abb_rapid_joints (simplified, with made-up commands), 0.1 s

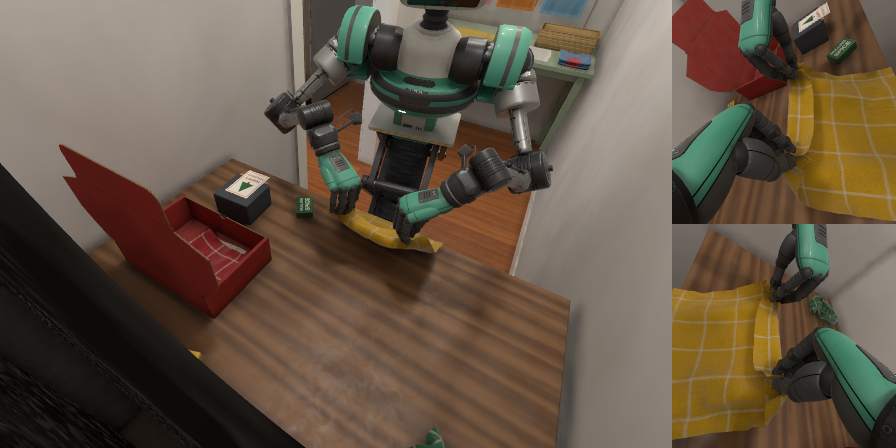R joints 49 34 -37 107 62 -78 -8, 506 -65 159, 4 4 -100, 56 83 5, 0, tips 15 37 126, 22 51 126, 4 50 127, -13 47 122, -28 49 109. L joints 51 25 -28 92 70 -89 -38, 531 89 160, 2 -5 -100, -26 96 -5, 0, tips 15 -36 125, 21 -50 126, 4 -48 126, -12 -47 122, -28 -48 109. Torso joints 259. Base. Camera 1084 111 694, -67 -23 -70, -36 93 4
T_ROB_R: MoveAbsJ [49.4,33.8,-37.4,107.4,62.0,-78.0,-8.3], v10, fine, tool0;
T_ROB_R: g_MoveTo 0.0;
T_ROB_R: Set_thumb [14.6,37.5,125.6];
T_ROB_R: Set_index [21.9,51.5,126.0];
T_ROB_R: Set_middle [3.9,49.6,126.8];
T_ROB_R: Set_ring [-12.7,46.7,122.1];
T_ROB_R: Set_little [-27.8,48.5,109.3];
T_ROB_L: MoveAbsJ [50.6,25.2,-27.5,91.9,70.1,-89.3,-38.0], v10, fine, tool0;
T_ROB_L: g_MoveTo 0.0;
T_ROB_L: Set_thumb [14.8,-36.1,125.2];
T_ROB_L: Set_index [21.5,-50.4,125.7];
T_ROB_L: Set_middle [4.2,-47.9,126.3];
T_ROB_L: Set_ring [-12.5,-46.8,122.0];
T_ROB_L: Set_little [-28.0,-48.5,109.1];
Set_torso [259.4];
Set_base [0.0,0.0,0.0];

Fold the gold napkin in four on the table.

T_ROB_R: MoveAbsJ [49.4,33.9,-37.3,107.7,62.0,-78.1,-8.2], v200, fine, tool0;
T_ROB_R: Set_thumb [16.2,53.2,121.0];
T_ROB_R: Set_index [20.7,43.8,123.1];
T_ROB_R: Set_middle [4.6,44.3,124.6];
T_ROB_R: Set_ring [-12.7,47.5,122.0];
T_ROB_R: Set_little [-27.7,48.5,109.3];
T_ROB_L: MoveAbsJ [50.5,25.3,-27.5,92.3,70.1,-89.3,-37.9], v200, fine, tool0;
T_ROB_L: Set_thumb [16.4,-48.7,121.3];
T_ROB_L: Set_index [20.5,-43.0,122.9];
T_ROB_L: Set_middle [4.5,-43.7,124.1];
Set_base [29.2,-5.3,-0.1];
